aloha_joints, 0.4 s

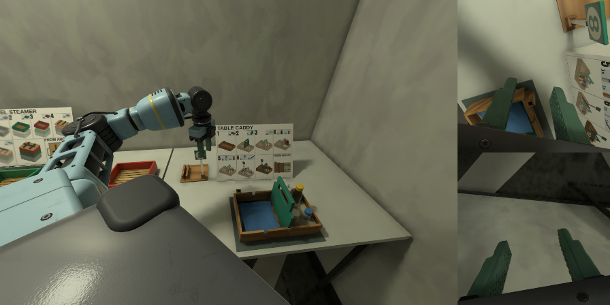R joints 49 108 -38 128 99 -83 51, 271 -474 265, 8 -4 -100, 42 91 -1, 55. L joints 94 74 -77 99 91 -100 -50, 412 459 257, 0 -1 -100, 97 25 0, 39. Torso joints 517. Base. Head 40 35. Camera 80 56 609, 63 53 -57, 64 -77 0
[1.648, 1.286, -1.336, 1.733, 1.590, -1.750, -0.867, 0.36, 0.858, 1.883, -0.661, 2.236, 1.735, -1.448, 0.896, 0.50, 0.517, 0.000, 0.000, 0.000, 0.697, 0.611]

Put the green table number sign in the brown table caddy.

[1.619, 1.265, -1.335, 1.548, 1.540, -1.719, -0.787, 0.31, 0.858, 1.883, -0.661, 2.236, 1.735, -1.448, 0.896, 0.50, 0.517, 0.000, 0.000, 0.000, 0.697, 0.611]
